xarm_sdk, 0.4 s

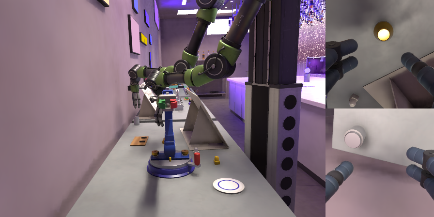R 434 -647 153, 0 1 -100, -7 100 1, 64, tips 0 -41 146, 12 40 147, -12 40 147. L 345 -232 118, 1 1 -100, -77 -64 -1, 52, tips 0 35 145, 12 -34 147, -12 -34 147. Base. Camera 654 963 415, -24 -95 -18, -97 25 -4
right.set_servo_cartesian([434.1, -646.6, 152.6, 179.6, -0.2, -175.8])
right.set_gripper_position(430)
right.move_thumb(0.0, -41.2, 145.7)
right.move_index(11.5, 39.7, 146.9)
right.move_middle(-11.5, 39.8, 146.6)
left.set_servo_cartesian([344.6, -231.6, 117.6, -179.3, 0.2, -50.3])
left.set_gripper_position(350)
left.move_thumb(0.0, 34.9, 145.5)
left.move_index(11.5, -34.2, 146.6)
left.move_middle(-11.5, -34.2, 146.6)
base.move(0.0, 0.0, 0.0)

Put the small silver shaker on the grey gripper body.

right.set_servo_cartesian([430.5, -700.5, 118.3, 179.9, 0.2, -178.9])
right.set_gripper_position(434)
right.move_thumb(0.0, -41.4, 145.7)
right.move_index(11.5, 40.0, 146.9)
right.move_middle(-11.5, 40.1, 146.7)
left.set_servo_cartesian([340.9, -237.0, 89.5, -179.9, 0.0, -51.0])
left.set_gripper_position(352)
left.move_thumb(0.0, 35.1, 145.5)
left.move_index(11.5, -34.2, 146.3)
left.move_middle(-11.5, -34.2, 146.3)
base.move(0.1, -0.1, 0.0)
